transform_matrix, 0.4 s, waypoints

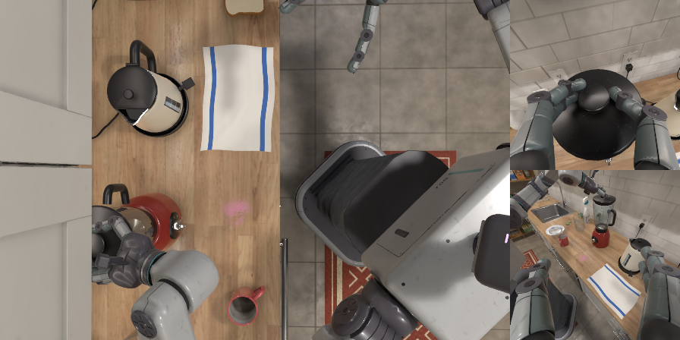R 489 -37 461, -3 91 -42, 100 6 5, 126, tips 0 -75 146, 12 74 147, -12 74 147. L 527 518 402, 72 52 -46, 51 -85 -15, 39, tips 0 29 145, 12 -21 145, -12 -33 147. Camera 387 187 1125, 3 2 -100, -71 -71 -4
right matrix: -0.071 0.997 -0.034 0.489 0.421 0.061 0.905 -0.037 0.904 0.050 -0.424 0.461; gripper: 0.126; thumb: 0.000 -0.075 0.146; index: 0.012 0.074 0.147; middle: -0.012 0.074 0.147
left matrix: 0.473 0.507 0.721 0.527 0.124 -0.848 0.515 0.518 0.873 -0.154 -0.464 0.402; gripper: 0.039; thumb: 0.000 0.029 0.145; index: 0.012 -0.021 0.145; middle: -0.012 -0.033 0.147

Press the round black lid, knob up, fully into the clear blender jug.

right matrix: -0.071 0.997 -0.034 0.489 0.416 0.061 0.907 -0.037 0.907 0.050 -0.419 0.460
left matrix: 0.473 0.507 0.721 0.526 0.124 -0.848 0.515 0.519 0.872 -0.154 -0.464 0.403; gripper: 0.023; thumb: 0.000 0.021 0.143; index: 0.012 -0.020 0.145; middle: -0.012 -0.018 0.144
